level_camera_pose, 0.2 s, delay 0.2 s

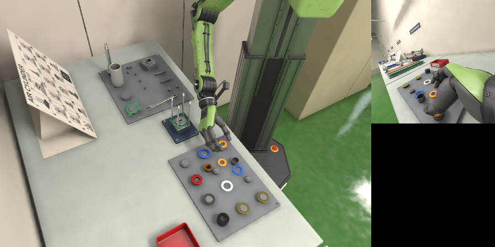R 158 829 605, 57 61 -55, -56 -21 -80, 55, tips 15 12 124, 24 83 126, 6 81 125, -10 40 66. Base. Camera 881, 2 77 64, 100 -3 0
R540707401557561445444479420055t500500500i500500500m500500500r500500500 B500500500

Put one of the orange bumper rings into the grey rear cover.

R539706407566547442444480420044t500506500i500495500m500496500r500499499
